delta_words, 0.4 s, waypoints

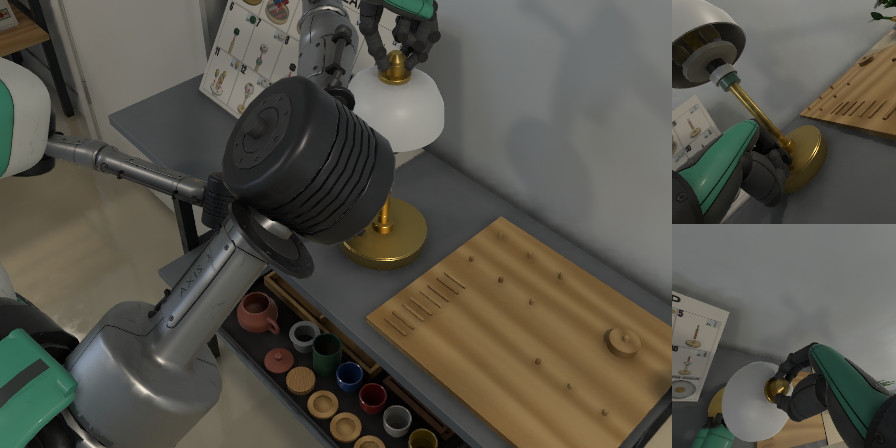R 77 460 752, 2 100 1, 95 -2 31, 16, tips 10 32 123, 24 61 125, 6 63 126, -10 43 56, -22 42 51. L 37 747 736, 48 86 19, -79 52 -33, 0, tips 21 -44 80, 17 -51 125, 6 -44 75, -10 -40 66, -23 -39 60. Base. Camera 770, 1 71 71, 100 -1 0

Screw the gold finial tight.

R right 2 down 1 away 1 tipaway 0 close 14t513527489i497486495m499484493r500500500l501499501 L left 1 down 21 away 2 tipleft 2t501500500i501505498m500500499r500500501l500500500 B500500500
